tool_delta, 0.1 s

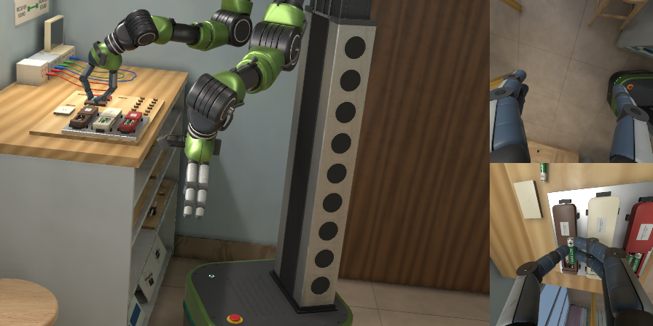R -366 524 1953, -23 97 1, 97 23 -2, 5, tips 0 -11 145, 12 12 147, -12 11 146. L -56 567 1371, -7 99 -10, -14 9 99, 126, tips 0 75 145, 12 -74 147, -12 -74 147. Base. Camera 1413, 3 33 94, 100 -10 0

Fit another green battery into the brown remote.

R461487504479529496495t500508496i500492497m500492497 L500500500 B500500500
